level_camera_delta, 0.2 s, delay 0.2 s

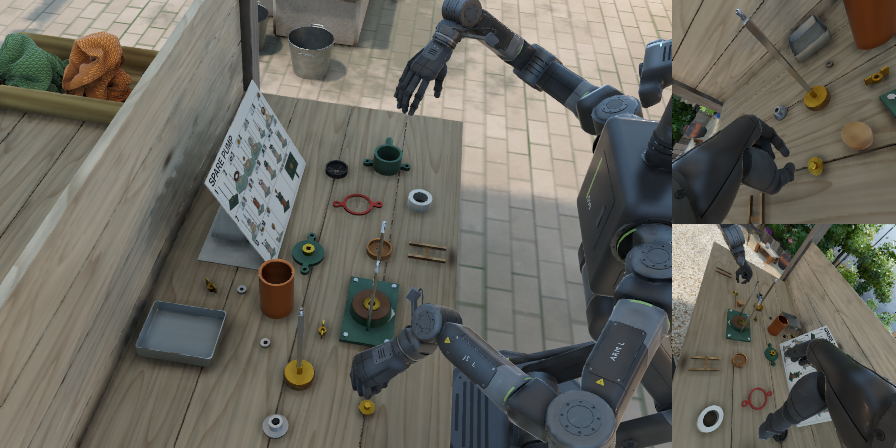R 263 897 1312, -6 100 -7, -66 -9 -75, 96, tips 15 -12 123, 21 106 124, 4 106 125, -13 107 122, -28 104 102. L 134 1144 682, 2 99 -10, 99 -1 10, 2, tips 16 -34 122, 17 -59 123, 6 -43 73, -10 -40 65, -21 -39 58. Base. Camera 2000, 4 71 70, 100 -6 0

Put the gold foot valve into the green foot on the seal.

R500500500500500500500t500500500i500500500m500500500r500500500l500500500 L502521504499500501516t500511502i499489502m500500501r500500502l500500502 B500500500
